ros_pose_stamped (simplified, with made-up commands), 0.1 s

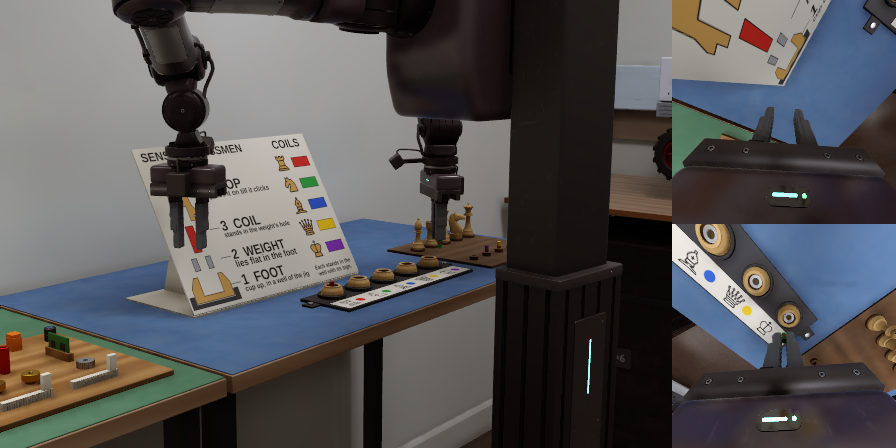R 327 -234 70, 0 0 -100, 86 -50 0, 7. L 360 327 126, 0 0 -100, -87 -50 0, 28. Base. Camera -912 1190 429, 72 -67 -18, -68 -73 0
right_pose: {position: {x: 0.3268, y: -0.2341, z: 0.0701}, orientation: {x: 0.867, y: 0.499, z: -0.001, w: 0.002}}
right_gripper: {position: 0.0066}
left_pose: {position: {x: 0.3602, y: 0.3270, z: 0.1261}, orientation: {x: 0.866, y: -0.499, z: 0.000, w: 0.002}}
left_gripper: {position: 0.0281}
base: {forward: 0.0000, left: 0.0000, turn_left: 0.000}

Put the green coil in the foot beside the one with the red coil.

right_pose: {position: {x: 0.3233, y: -0.1829, z: 0.0725}, orientation: {x: 0.867, y: 0.499, z: -0.001, w: 0.000}}
right_gripper: {position: 0.0000}
left_pose: {position: {x: 0.3602, y: 0.3272, z: 0.1264}, orientation: {x: 0.867, y: -0.499, z: 0.001, w: 0.002}}
base: {forward: 0.0002, left: -0.0002, turn_left: 0.000}
